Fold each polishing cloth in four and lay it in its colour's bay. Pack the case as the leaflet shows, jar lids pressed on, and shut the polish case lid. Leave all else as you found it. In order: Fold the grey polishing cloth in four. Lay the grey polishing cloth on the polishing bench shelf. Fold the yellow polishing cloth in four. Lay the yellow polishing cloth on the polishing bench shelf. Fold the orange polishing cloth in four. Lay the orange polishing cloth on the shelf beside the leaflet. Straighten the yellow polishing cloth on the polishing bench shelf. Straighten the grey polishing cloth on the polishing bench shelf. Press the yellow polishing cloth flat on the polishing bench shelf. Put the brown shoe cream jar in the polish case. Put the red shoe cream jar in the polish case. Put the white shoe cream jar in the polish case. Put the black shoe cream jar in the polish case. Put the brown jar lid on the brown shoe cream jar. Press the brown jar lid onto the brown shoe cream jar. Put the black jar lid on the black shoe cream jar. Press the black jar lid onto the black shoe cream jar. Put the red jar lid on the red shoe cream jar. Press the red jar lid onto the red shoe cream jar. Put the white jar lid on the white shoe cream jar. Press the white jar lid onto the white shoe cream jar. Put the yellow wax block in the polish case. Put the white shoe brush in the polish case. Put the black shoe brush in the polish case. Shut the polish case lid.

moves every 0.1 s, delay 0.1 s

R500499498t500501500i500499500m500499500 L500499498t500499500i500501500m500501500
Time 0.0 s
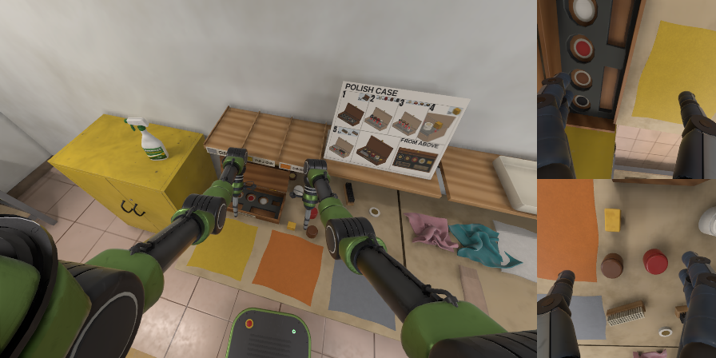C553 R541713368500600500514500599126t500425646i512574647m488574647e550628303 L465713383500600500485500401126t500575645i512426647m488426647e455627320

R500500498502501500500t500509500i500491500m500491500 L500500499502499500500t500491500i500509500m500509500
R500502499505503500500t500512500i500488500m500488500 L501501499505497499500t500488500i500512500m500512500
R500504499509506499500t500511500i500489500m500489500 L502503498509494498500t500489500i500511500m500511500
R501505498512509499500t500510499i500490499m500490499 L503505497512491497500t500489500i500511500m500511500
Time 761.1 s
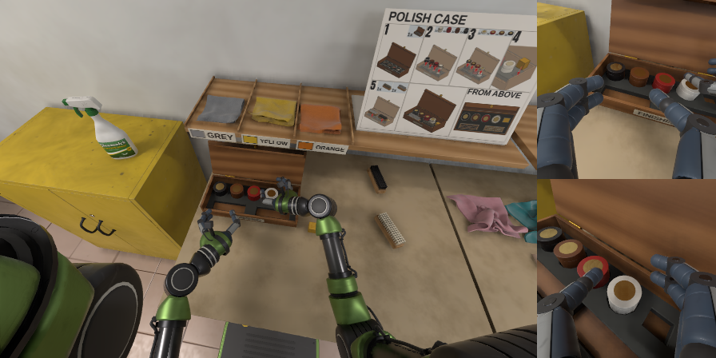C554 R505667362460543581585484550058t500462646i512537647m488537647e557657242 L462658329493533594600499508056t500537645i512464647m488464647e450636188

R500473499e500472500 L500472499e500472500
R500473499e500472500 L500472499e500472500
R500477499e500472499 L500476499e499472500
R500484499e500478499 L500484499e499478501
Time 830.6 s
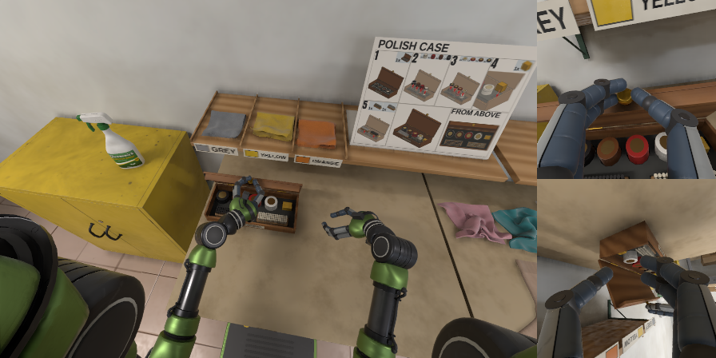C554 R555668328442570542441500419033t500474646i512525647m488525647e550654213 L486651357514509599596524484009t500514645i512492644m488483647e442653222

L498508485t500494498i500501500m500511496
L498506489
L499504493m500511496
Lt500497499i500499501m500509497
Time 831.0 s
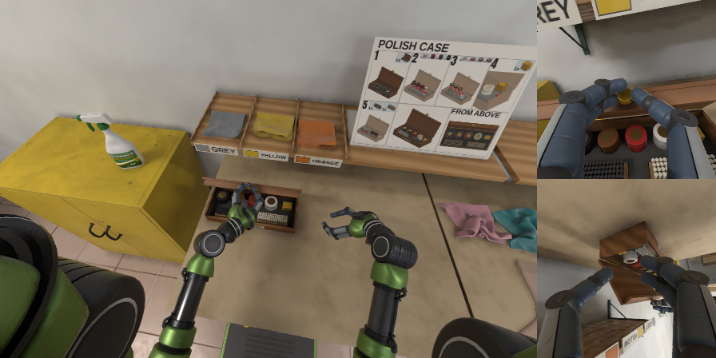C554 R555668328442570542441500419033t500474646i512525647m488525647e550654213 L485654353514509599596524484009t500514645i512492644m488483647e440651217

L500501498t500499500i500497501m500507497
hold
Lt500499500i500497501m500507498
Lt500499500
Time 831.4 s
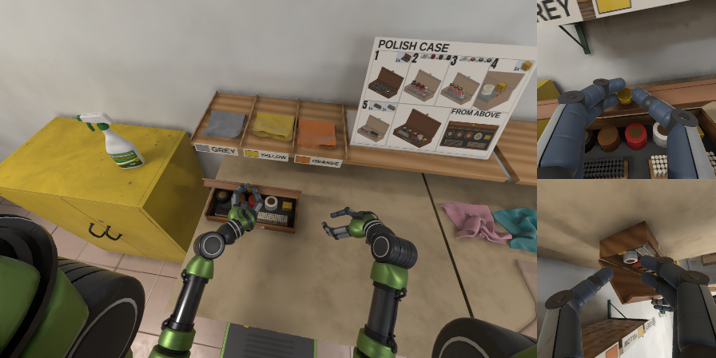C554 R555668328442570542441500419033t500474646i512525647m488525647e550654213 L485654352514508599596524484011t500515645i512490645m488484647e440650216

L500500500
hold
L500502498t500498500
L500504495t500497499i500501500
L500507492t500496499m500508498
L499510489i500502499m500508497
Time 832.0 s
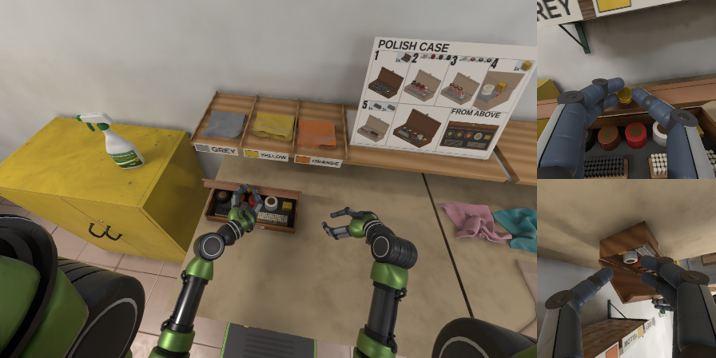C554 R555668328442570542441500419033t500474646i512525647m488525647e550654213 L485655351514508599596524484011t500515645i512489646m488483647e440650215

L498514486
L498518484t500498499m500508497
L498521482t500499500i500499501m500507498
L497524482
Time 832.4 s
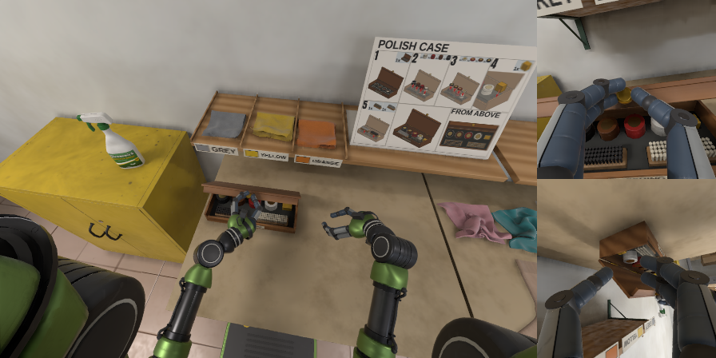C554 R555668328442570542441500419033t500474646i512525647m488525647e550654213 L485659347514508599596524484010t500514645i512490645m488483647e439648212

L497526482t500498499i500500501m500508497
L497528483
L498528484m500508498
L499528485t500498500
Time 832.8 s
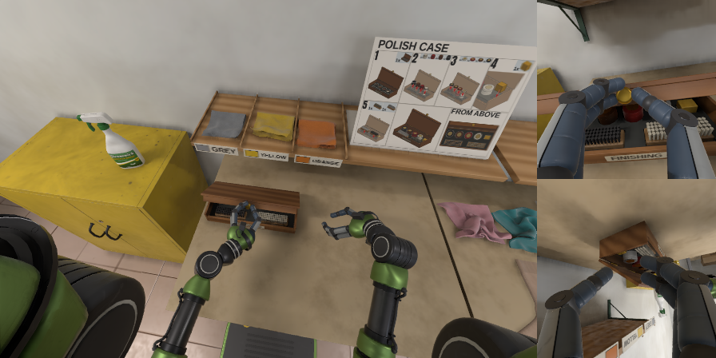C554 R555668329442570542441500419033t500474646i512525647m488525647e550654213 L484668341515509599596524484011t500514645i512490646m488483647e437645207

L499528488t500497499i500501499m500510497
L499527490t500496499m500510497
L499524493t500497499i500500499m500509497
L499520495t500498499i500499500
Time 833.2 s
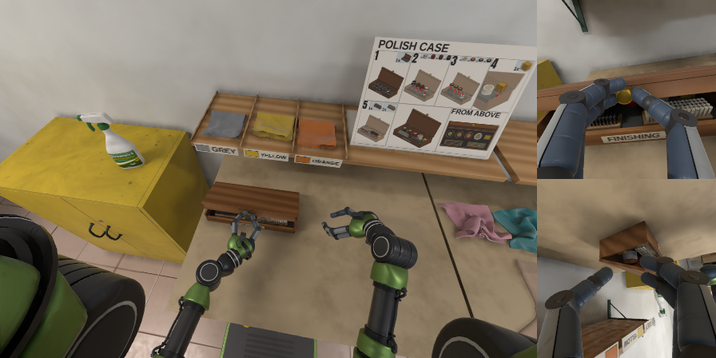C554 R555668328442570542441500419033t500474646i512525647m488525647e550654213 L483676336514509599596524484010t500514645i512491645m488483647e436644204

L500517496m500508497
L500514498m500509497
L501511499t500496499i500501500m500511497
L501508499t500494498i500503499m500512496
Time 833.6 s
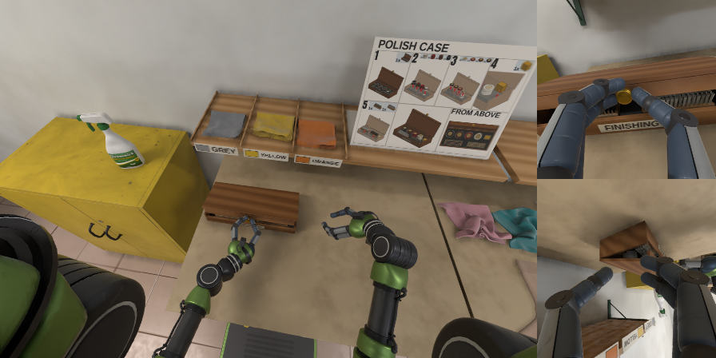C554 R555668328442570542441500419033t500474646i512525647m488525647e550654213 L483682335514509599596524484011t500515645i512490645m488483647e435644205

Lt500493498
Lt500494498m500511496
L501500501t500496499
Lt500497499i500499500m500510496
Lt500498500m500510497
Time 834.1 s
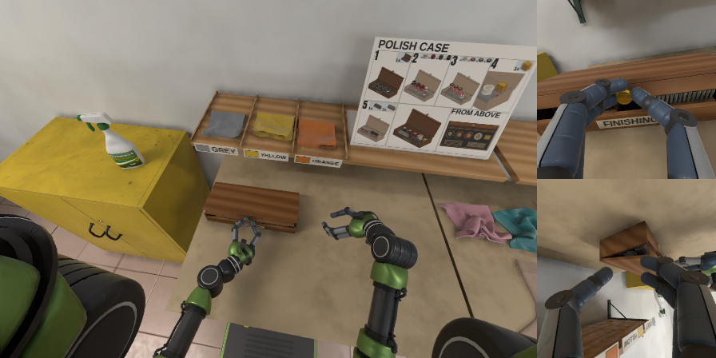C554 R555668328442570542441500419033t500474646i512525647m488525647e550654213 L483684335514509599596524484009t500514645i512492644m488483647e435644205

Li500498501m500509497
hold
L501501501
L500503501t500498499m500508497
L500506500t500499500i500499501m500508498
L501508500i500498500m500507498
L501509500
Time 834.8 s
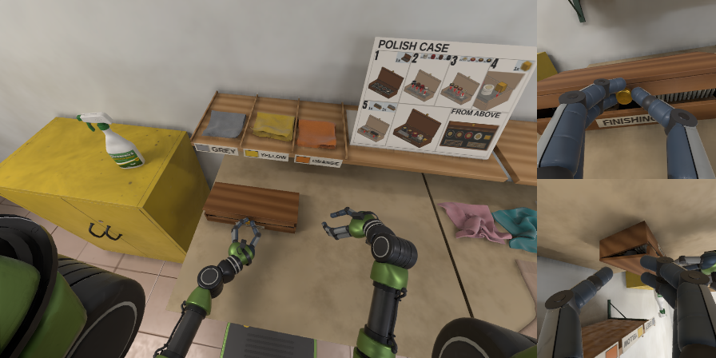C554 R555668328442570542441500419033t500474646i512525647m488525647e550654213 L483685335514509599596524484010t500514645i512491645m488483647e436644205

L501510501m500506498
L501510501t500499499
L501510501
L501509501t500498499m500507498
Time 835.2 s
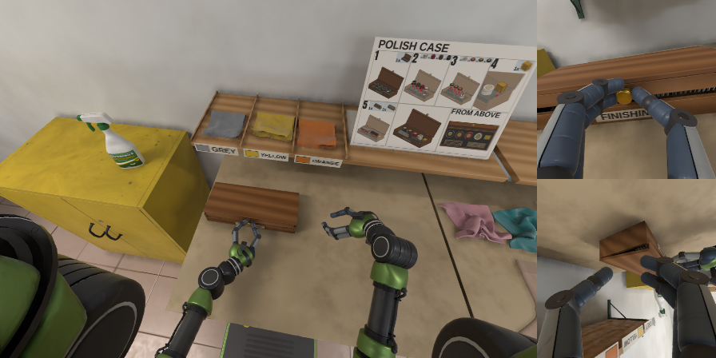C554 R555668328442570542441500419033t500474646i512525647m488525647e550654213 L483688334514509599596524484012t500515646i512489645m488483647e436645206

L501509501t500496499i500502500m500510497
L501507501t500493498i500504499m500512496
L501506501
L501504501m500511497
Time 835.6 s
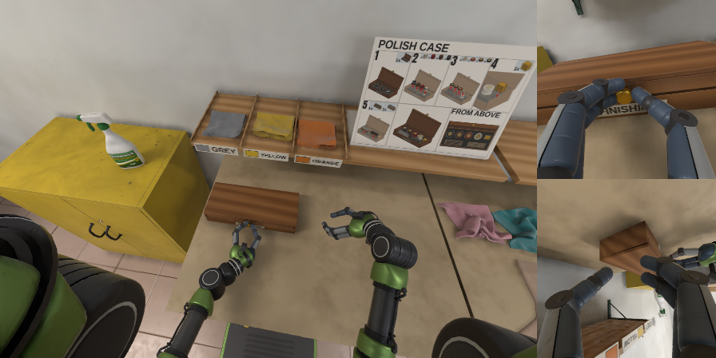C554 R555668328442570542441500419033t500474646i512525647m488525647e550654213 L483691334514509599596524484011t500514645i512489645m488483647e436646207

L501503501t500496498i500501500m500510497
Lt500497499i500499500m500509497
Lt500499500m500508498
Li500498501
